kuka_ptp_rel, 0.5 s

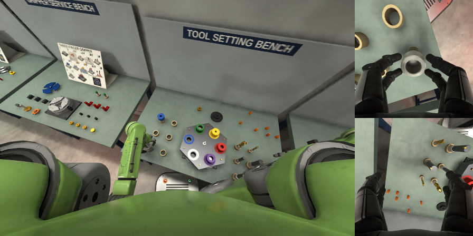R joints 71 -28 92 50 117 152 -44, 208 -559 259, 0 0 -100, 0 100 0, 126, tips 18 -74 147, 18 74 147, -18 74 147, -18 -74 147. L joints 0 -56 72 75 36 -111 -9, 327 197 80, 0 0 -100, -71 71 0, 48, tips 18 32 146, 18 -33 146, -18 -33 146, -18 33 146. Torso joints 821. Base. Head 0 60. Camera 98 -1 851, 50 0 -87, 0 -100 0

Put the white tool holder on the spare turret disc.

L: PTP_REL {A1 0.04, A2 0.63, A3 -0.81, A4 -0.57, A5 -0.53, A6 1.07, A7 -0.58}
L: GRIP(18.8)
L: SET_thumb({thumb_x 0.1, thumb_y -14.6, thumb_z -3.9})
L: SET_index({index_x 0.0, index_y 21.0, index_z -6.7})
L: SET_middle({middle_x 0.0, middle_y 20.8, middle_z -6.3})
L: SET_ring({ring_x 0.0, ring_y -20.7, ring_z -6.4})
